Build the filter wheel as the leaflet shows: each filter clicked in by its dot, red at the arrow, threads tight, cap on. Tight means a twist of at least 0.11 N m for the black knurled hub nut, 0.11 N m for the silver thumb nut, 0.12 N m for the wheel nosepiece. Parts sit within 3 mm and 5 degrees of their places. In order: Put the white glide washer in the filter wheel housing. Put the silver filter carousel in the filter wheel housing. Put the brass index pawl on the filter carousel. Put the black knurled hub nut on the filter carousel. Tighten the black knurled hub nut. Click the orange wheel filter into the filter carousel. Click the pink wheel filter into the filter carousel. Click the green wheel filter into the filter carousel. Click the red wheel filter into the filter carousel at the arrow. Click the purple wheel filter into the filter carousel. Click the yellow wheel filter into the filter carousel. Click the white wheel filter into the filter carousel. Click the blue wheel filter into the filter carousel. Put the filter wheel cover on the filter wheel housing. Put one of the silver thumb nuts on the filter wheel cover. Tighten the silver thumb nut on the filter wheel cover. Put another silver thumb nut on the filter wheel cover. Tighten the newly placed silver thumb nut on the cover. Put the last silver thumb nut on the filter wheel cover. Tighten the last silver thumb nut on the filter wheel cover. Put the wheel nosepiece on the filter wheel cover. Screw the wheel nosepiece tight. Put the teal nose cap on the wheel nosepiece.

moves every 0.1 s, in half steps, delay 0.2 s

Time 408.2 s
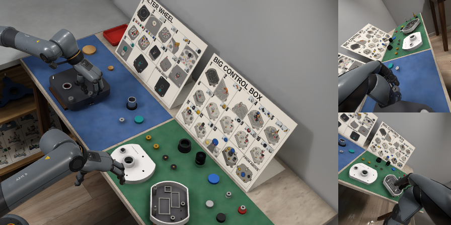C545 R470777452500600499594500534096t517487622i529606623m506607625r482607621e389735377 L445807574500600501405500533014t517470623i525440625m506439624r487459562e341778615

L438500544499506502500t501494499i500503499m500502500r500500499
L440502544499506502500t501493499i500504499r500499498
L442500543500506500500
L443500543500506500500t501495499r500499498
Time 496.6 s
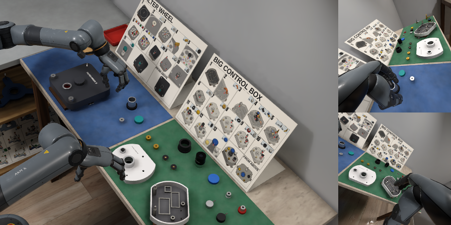C545 R470772452500600499594500534096t517487622i529606623m506607625r482607621e389729377 L470798573494600493404496526027t517475624i525431624m506432624r487460567e366774608

L521482457507500494500e529484484
L513490471e518492491
L506494486501500498500
hold
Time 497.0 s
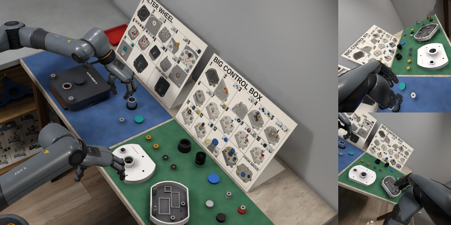C545 R470772451500600499594500534096t517487622i529606623m506607625r482607621e389729377 L477794560498600500403498525027t517475624i525431624m506432624r487460567e375769603

hold
hold
hold
L500508500
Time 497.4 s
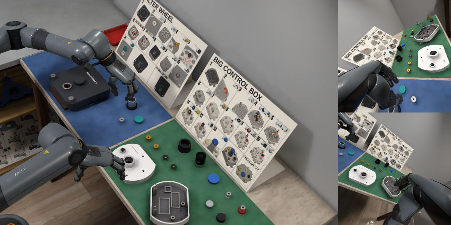C545 R470772452501600499594500534096t517487622i529606623m506607625r482607621e389730377 L478793558499600500403499525027t517475624i525431624m506432624r487460567e376769602

L500518500
L499530498
L498540499
L498552499
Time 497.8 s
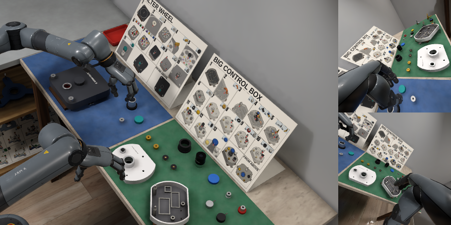C545 R470772452500600499594500534096t517487622i529606623m506607625r482607621e389730377 L478795558499600500403499525027t517475624i525431624m506432624r487460567e376770603

L499560498
L500562500
L500556500
L500548500
